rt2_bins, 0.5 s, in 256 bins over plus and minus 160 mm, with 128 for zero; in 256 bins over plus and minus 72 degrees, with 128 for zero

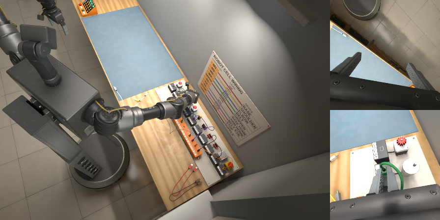R 689 -325 82, 30 60 -74, 89 -45 0, 11. L 368 436 442, 0 0 -100, 0 100 0, 110. Base. Camera -103 -585 1360, 42 18 -89, 59 -80 11

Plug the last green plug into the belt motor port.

0 128 128 125 128 127 128 255 128 128 128 128 128 128 0 128 128 128
